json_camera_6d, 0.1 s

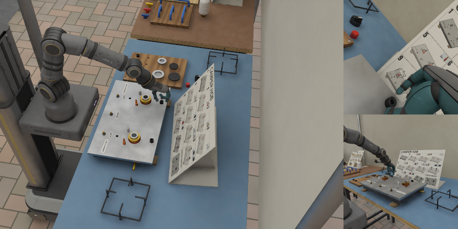R -43 -65 1593, 0 66 75, 100 6 -5, 16, tips 13 19 104, 13 60 106, 6 37 62. Base. Camera 1229, 3 -65 -76
{"arm": {"position": [-0.043, -0.065, 1.593], "rotation": [0.080, -0.752, 0.655, 0.997, 0.061, -0.052], "gripper": 0.016, "thumb": [0.013, 0.019, 0.104], "index": [0.013, 0.060, 0.106], "middle": [0.006, 0.037, 0.062]}, "base": [0.000, 0.000, 0.000]}

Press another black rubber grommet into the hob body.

{"arm": {"position": [-0.044, -0.091, 1.571], "rotation": [0.076, -0.754, 0.652, 0.997, 0.072, -0.033], "gripper": 0.016, "thumb": [0.013, 0.019, 0.104], "index": [0.012, 0.059, 0.105], "middle": [0.006, 0.037, 0.063]}, "base": [0.000, 0.000, 0.000]}
